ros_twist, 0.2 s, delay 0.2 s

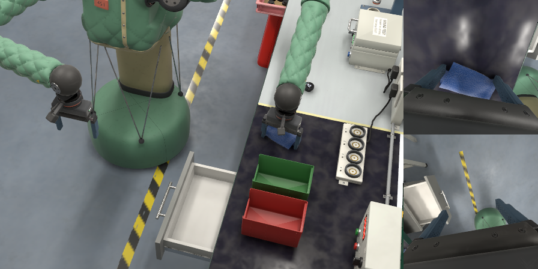R 810 156 929, 0 0 -100, 0 -100 0, 110. L 525 761 765, -1 0 -100, -19 -98 0, 110. Camera 1787 811 2172, -64 -17 -75, -27 96 1

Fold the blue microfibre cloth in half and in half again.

right_twist: {linear: {x: 0.001, y: 0.003, z: -0.001}, angular: {x: 0.00, y: 0.00, z: 0.00}}
right_gripper: {position: 0.110}
left_twist: {linear: {x: -0.003, y: 0.004, z: 0.072}, angular: {x: 0.00, y: -0.03, z: 0.00}}
left_gripper: {position: 0.110}
